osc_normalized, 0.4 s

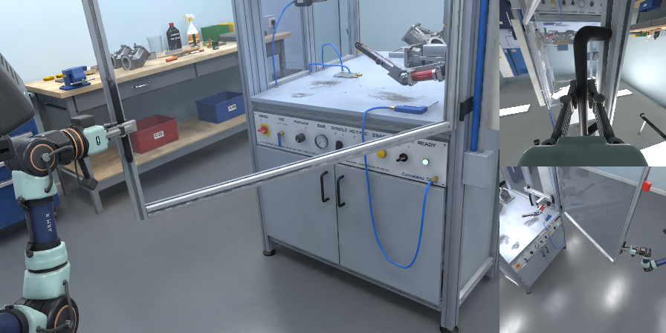R 496 364 1159, 92 39 -9, -39 92 -1, 14. Base. Camera 179 -609 1437, 50 78 -38, 81 -58 -12

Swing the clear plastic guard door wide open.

[-0.078, -0.580, 0.000, -0.009, 0.002, 0.144, 0.98, 0.000, 0.000, 0.000]
